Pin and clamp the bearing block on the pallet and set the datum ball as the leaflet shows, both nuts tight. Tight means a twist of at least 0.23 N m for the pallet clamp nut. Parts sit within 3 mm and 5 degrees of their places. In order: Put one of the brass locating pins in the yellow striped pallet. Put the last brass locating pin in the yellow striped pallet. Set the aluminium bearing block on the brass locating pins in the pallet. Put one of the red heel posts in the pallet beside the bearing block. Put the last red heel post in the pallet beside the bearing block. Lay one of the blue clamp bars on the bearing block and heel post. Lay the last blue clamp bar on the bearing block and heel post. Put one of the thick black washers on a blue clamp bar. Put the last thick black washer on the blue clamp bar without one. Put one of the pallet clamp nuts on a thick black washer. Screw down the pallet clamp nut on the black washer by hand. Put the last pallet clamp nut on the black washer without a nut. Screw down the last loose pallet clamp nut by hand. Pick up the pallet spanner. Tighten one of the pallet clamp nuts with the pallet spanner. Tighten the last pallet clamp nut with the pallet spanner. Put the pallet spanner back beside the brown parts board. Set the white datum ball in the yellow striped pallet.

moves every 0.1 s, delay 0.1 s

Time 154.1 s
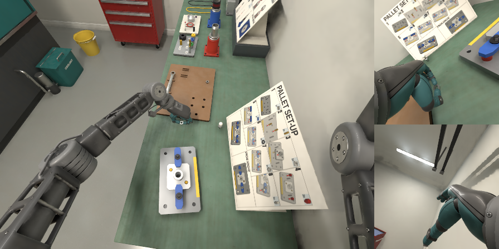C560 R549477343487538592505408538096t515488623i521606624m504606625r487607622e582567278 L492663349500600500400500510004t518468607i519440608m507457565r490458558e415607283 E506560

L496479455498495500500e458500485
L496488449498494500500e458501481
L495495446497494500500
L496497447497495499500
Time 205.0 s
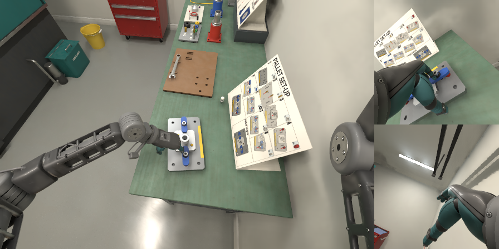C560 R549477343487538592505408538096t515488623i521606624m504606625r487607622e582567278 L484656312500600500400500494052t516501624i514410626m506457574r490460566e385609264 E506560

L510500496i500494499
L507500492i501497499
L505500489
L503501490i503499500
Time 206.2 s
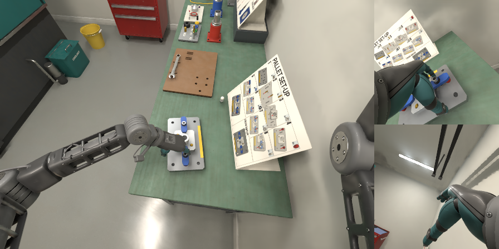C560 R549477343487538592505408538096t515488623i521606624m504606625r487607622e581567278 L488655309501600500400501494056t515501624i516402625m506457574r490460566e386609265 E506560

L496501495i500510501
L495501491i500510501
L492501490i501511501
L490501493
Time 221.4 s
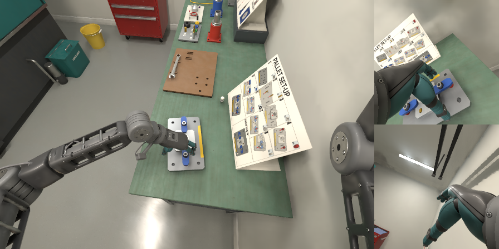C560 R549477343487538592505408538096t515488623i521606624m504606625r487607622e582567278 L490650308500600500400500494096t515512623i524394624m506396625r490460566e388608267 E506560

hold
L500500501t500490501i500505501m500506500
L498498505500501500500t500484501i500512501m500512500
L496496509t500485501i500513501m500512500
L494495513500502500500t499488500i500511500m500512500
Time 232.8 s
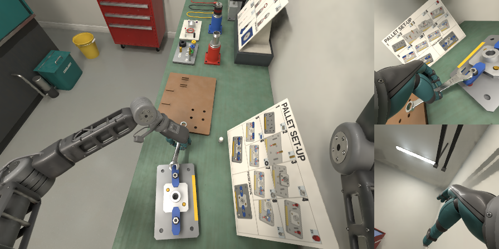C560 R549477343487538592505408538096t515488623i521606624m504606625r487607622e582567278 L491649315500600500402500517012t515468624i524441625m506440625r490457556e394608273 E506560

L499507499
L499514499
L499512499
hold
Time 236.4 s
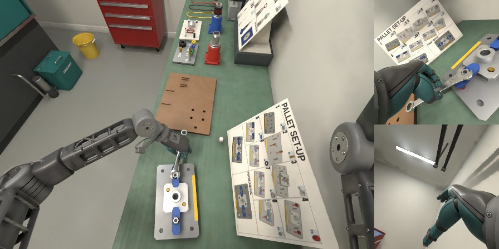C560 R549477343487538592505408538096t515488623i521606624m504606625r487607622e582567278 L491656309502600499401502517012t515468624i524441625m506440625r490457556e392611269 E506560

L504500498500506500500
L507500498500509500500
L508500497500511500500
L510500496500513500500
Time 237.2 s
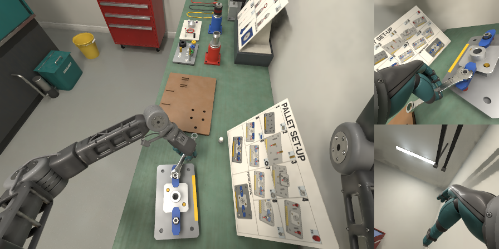C560 R549477343487538592505408538096t515488623i521606624m504606625r487607622e582567278 L497657307502600499411502546012t515468624i524441625m506441625r490457556e402612274 E506560

L509500494500513500500
L508500494500513501500
L508500494500513501500
L507500493500513500500
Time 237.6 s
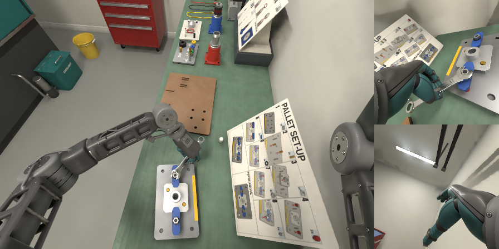C560 R549477343487537592505408538096t515488623i521606624m504606625r487607622e582567278 L501657305501600499421502562012t515468624i524441625m506441625r490457556e408612277 E506560

L507500493500512500500
L507500493500512500500
L506500492500513500500
L506500492500513500500
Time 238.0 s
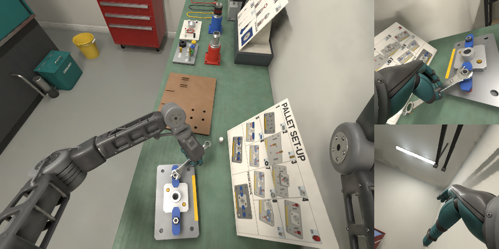C560 R549477343487538592505408538096t515488623i521606624m504606625r487607622e582567278 L504657302501600499434502575012t515468624i524441625m506441625r490457556e414612279 E506560

L506499491500513500500
L505500491500513500500
L505500491499513500500e512496506
L504500491499513501500
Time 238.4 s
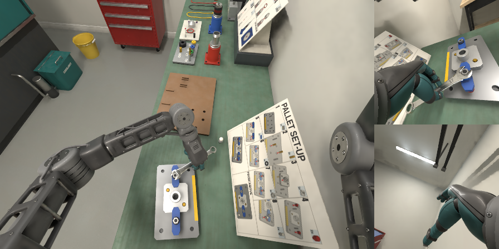C560 R549477343487538592505408538096t515488623i521606624m504606625r487607622e582567278 L506657299501600498449502586012t515468624i524441625m506441625r490457556e419611281 E506560

L504499490500513501500
L504500489500513500500
L503500489500513500500
L502500490500513500500
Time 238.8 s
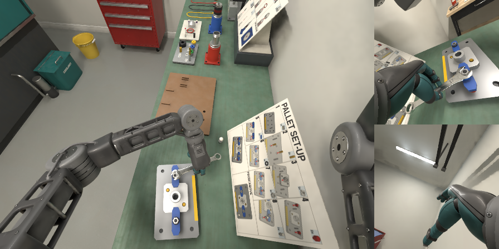C560 R549477343487537592505408538096t515488623i521606624m504606625r487607622e582567278 L508656296500600498466502594012t515468624i524441625m506441625r490457556e424610283 E506560

L502500490500513500500
L502500489500512500500
L501500489500513501500
L500500488500513501500
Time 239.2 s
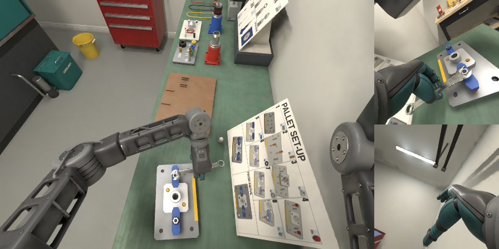C560 R549477343487537592505408538096t515488623i521606624m504606625r487607622e582567278 L509656292500600498484502599012t516469624i524441625m506442625r490457556e428609284 E506560

L500500488499512500500
L499500490499510500500
L499501492500508500500
hold
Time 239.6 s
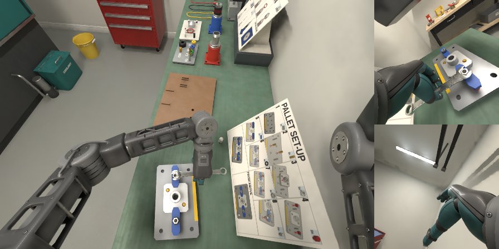C560 R549477343487537592505408538096t515488623i521606624m504606625r487607622e581567277 L509656289500600498499502600012t516469624i524442625m506442625r490457556e431609284 E506560

Lt503474490i497512496m500507496
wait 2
L500500497
L501500498499498501500
L501501499499497501500
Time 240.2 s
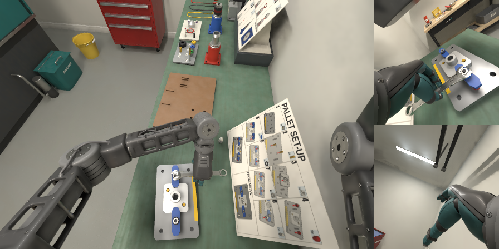C560 R549477343487537592505408538096t515488623i521606624m504606625r487607622e582567277 L509656289499600498499502600012t516469624i522442625m506442624r490457556e431609284 E506560

L500501500500497500500
L500500501500496499500
L500500501500496500500
L500500502500496500500
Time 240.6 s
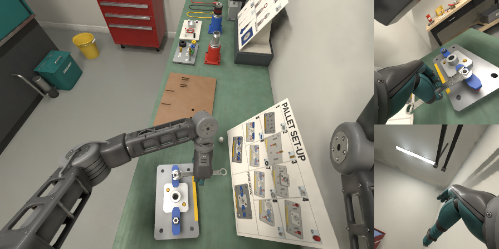C560 R549477343487538592505408538096t515488623i521606624m504606625r487607622e582567278 L509656289499600498494502600012t515469624i523442626m506441625r490457556e430609284 E506560

L500500502500496500500
L500500502500496500500
L500500502
hold
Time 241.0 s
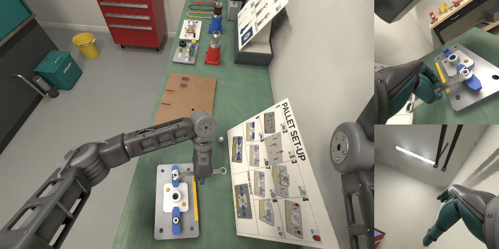C560 R549477343487538592505408538096t515488623i521606624m504606625r487607622e582567278 L509657290499600498490502599012t515468624i523441626m506441625r490457556e430609284 E506560

hold
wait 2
L501499500
L502499501
L504500502
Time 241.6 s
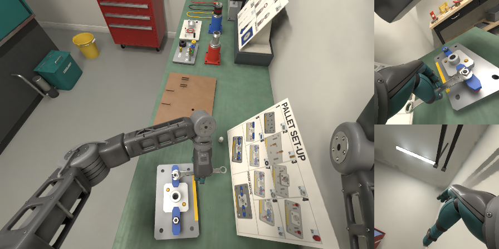C560 R549477343487538592505408538096t515488623i521606624m504606625r487607622e582567278 L510657290499600498490502599012t515468624i523441626m506441625r490457556e430609284 E506560

L506500502
L507499502e506494503
L508498503e506490505
L507497503e505489506
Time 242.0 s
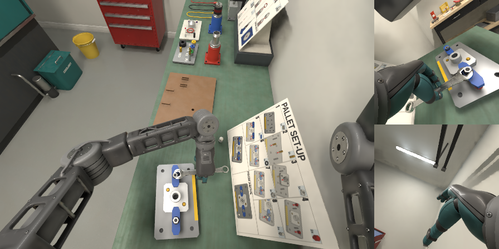C560 R549477343487538592505408538096t515488623i521606624m504606625r487607622e582567278 L512657291499600498490502599012t515468624i523441626m506441625r490457556e433607285 E506560

L506496502e504491505
L503493501
L502491501
hold
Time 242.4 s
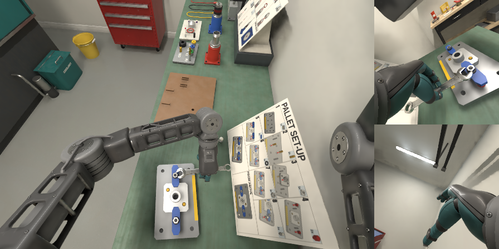C560 R549477343487538592505408538096t515488623i521606624m504606625r487607622e582567278 L514654292499600498490502599012t515468624i523441626m506441625r490457556e434605287 E506560

hold
L500499500
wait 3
Lt503474490m500508497
L500500501
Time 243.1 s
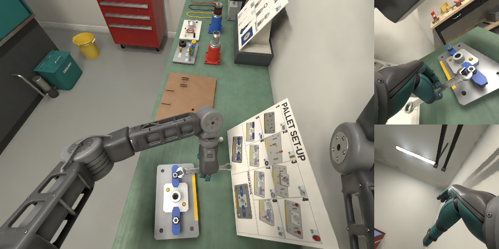C560 R549477343487538592505408538096t515488623i521606624m504606625r487607622e582567278 L514653292499600498490502599012t515468624i523441626m506441625r490457556e434604287 E506560

hold
hold
hold
L499493502500495500500
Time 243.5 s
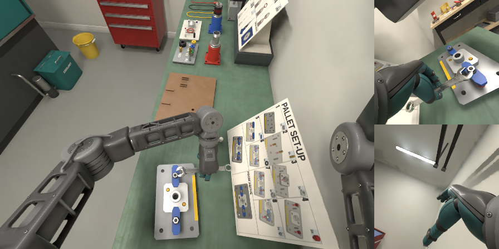C560 R549477343487538592505408538096t515488623i521606624m504606625r487607622e582567278 L514654292499600498490502599012t515468624i523441626m507440625r490457556e434604287 E506560

L498487504500490500500
L497486507500486500500
L497490508500484499500
L497494508500482499500
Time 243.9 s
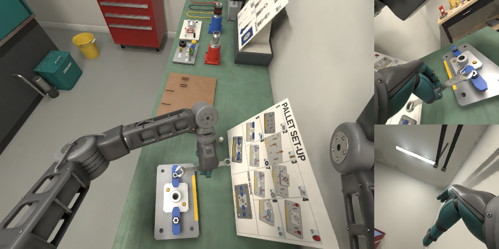C560 R549477343487538592505408538096t515488623i521606624m504606625r487607622e582567278 L513649295500600498472502596012t515468624i523441626m507440625r490457556e429604287 E506560

L497497508500481500500t504475490i499513495m499510495
L497499509500481500500
L497500509500482500500e482500497
L497500509500482500500
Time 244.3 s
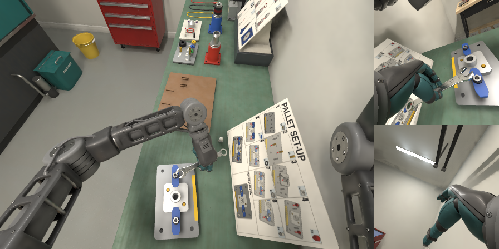C560 R549477343487538592505408538096t515488623i521606624m504606625r487607622e582567278 L512648298501600498447502585012t515468624i524441626m507440625r490457556e422605285 E506560

L497501509500481500500
L497503508500481499500
L497503507500483499500
L498502505501489500500
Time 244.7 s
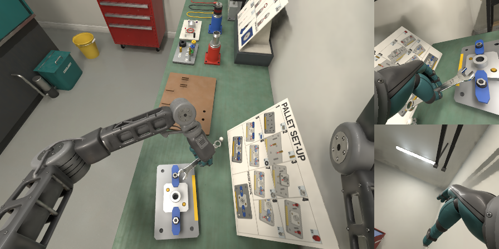C560 R549477343487538592505408538096t515488623i521606624m504606625r487607622e582567278 L511649302502600498427502568012t515468624i524441626m507440625r490457556e415606283 E506560

hold
hold
hold
hold
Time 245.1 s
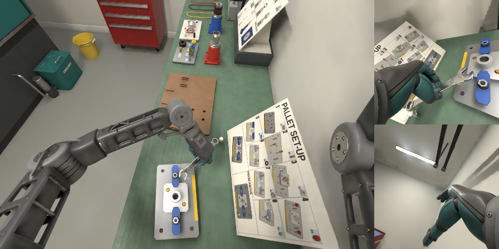C560 R549477343487538592505408538096t515488623i521606624m504606625r487607622e582567278 L511649302501600499424502565012t515468624i524441626m507440625r490457556e414606283 E506560

B492501500
B477501500
B460501500
B449501501
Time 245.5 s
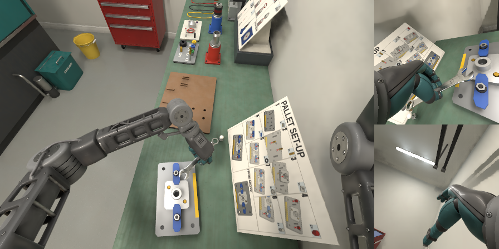C560 R549477343487537592505408538096t515488623i521606624m504606625r487607622e582567277 L511649303501600499424502565012t515468624i524441626m507440625r490457556e414606283 E506560

B446501501
Lt505475490 B450501500
B461502500
B477501500
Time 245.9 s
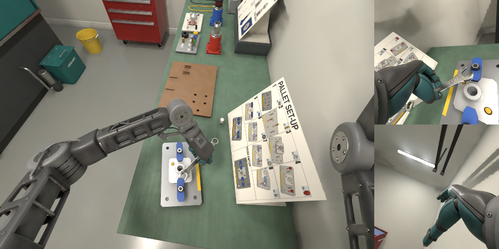C560 R549477343487538592505408539096t515488623i521606624m504606625r487607622e582567278 L511649302502600499424502565012t516468624i524441626m507440625r490457556e414606283 E506560

L499499503500500500500
hold
hold
hold
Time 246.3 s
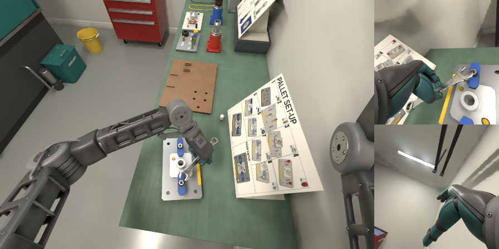C560 R549477343487537592505408538096t515488623i521606624m504606625r487607622e582567277 L510649302502600499424502565012t516468624i524441626m507440625r490457556e414606283 E506560

hold
hold
hold
hold
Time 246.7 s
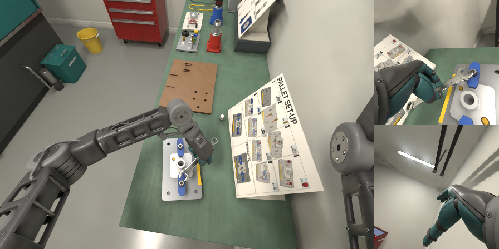C560 R549477343487538592505408538096t515488623i521606624m504606625r487607622e582567278 L510649302502600499424502565012t516468624i524441626m507440625r490457556e414606283 E506560

L500507500
L501513501500501500500
L501511500
hold
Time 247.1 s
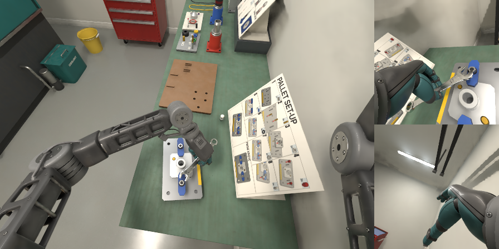C560 R549477343487538592505408538096t515488623i521606624m504606625r487607622e582567278 L511653302502600499425502566012t516468624i524441626m507440625r490457556e415608282 E506560

hold
hold
L500501501499500500500
L500503502498500499500
L500505502498500499500
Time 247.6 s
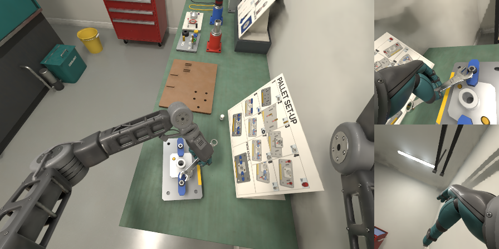C560 R549477343487538592505408538096t515488623i521606624m504606625r487607622e582567278 L511654302502600498425503566012t516468624i524441626m507440625r490457556e415608282 E506560

L500505500498500499500
L499505499
L498504498
L498502496
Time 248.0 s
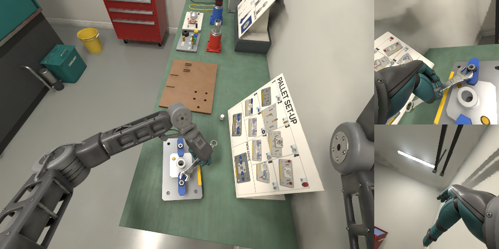C560 R549477343487538592505408538096t515488623i521606624m504606625r487607622e582567278 L511656302503600496425505566012t516468624i524441626m507440625r490457556e415609281 E506560

L498501495
L497500495
L496500494
L497499495
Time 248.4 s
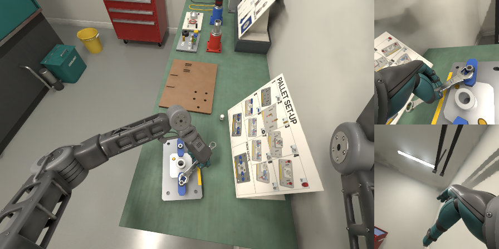C560 R549477343487538592505408538096t515488623i521606624m504606625r487607622e582567278 L509656300503600496425505566012t516468624i524440626m507440625r490457556e413610281 E506560

L498499495
L498500495
L497500495
L498500496
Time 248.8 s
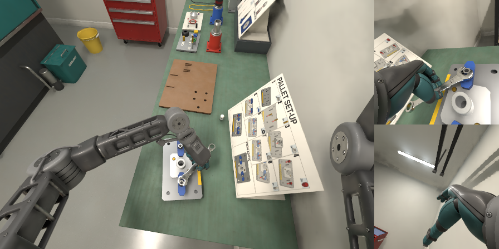C560 R549477343487538592505408538096t515488623i521606624m504606625r487607622e582567278 L508656298503600496425505566012t516468624i524440626m507440625r490457556e412610280 E506560

L499499498
hold
hold
L501500498500503500500
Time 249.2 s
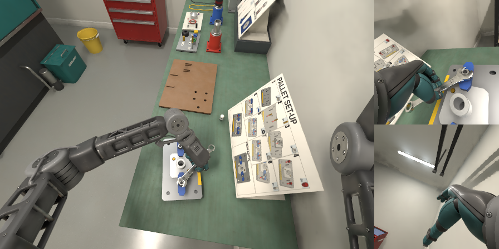C560 R549477343487538592505408538096t515488623i521606624m504606625r487607622e582567278 L508656298503600496425505566012t516468624i524440626m507440625r490457556e411610280 E506560

L503500496500506500500
L505500494500510500500
L506499493500512501500
L506499492500514501500
